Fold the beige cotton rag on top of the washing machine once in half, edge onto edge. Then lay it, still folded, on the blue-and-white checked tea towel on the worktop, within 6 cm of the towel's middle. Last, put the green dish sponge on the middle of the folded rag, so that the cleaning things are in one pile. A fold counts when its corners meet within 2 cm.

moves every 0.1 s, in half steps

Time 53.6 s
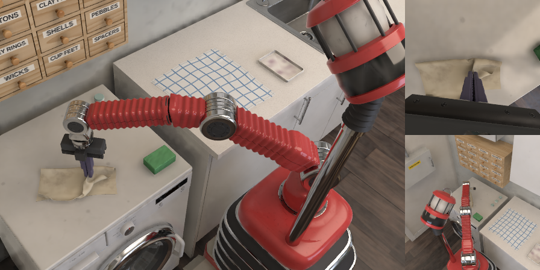C549 R433810468500600500599500488003

R501478498500498500500
R501472498
R500474500
R500482500
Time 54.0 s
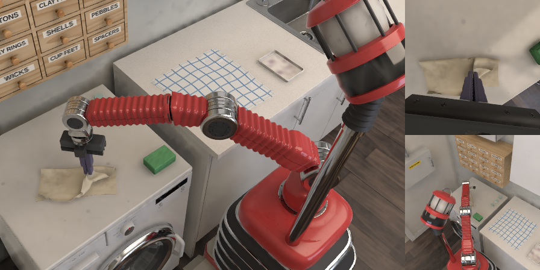C549 R433805468500600500599500489003

hold
hold
hold
R502488508502508501500
R503476517502516501500
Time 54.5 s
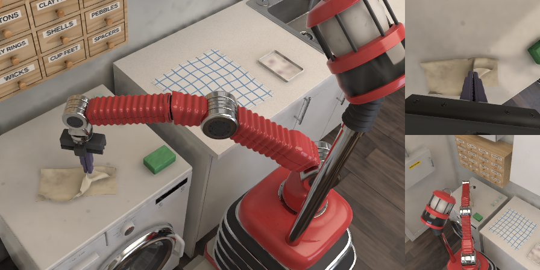C549 R433803469500600500599500486003

R505466525500522500500
R506466526500526500500
R512468528500530500500
R516472526500530500500
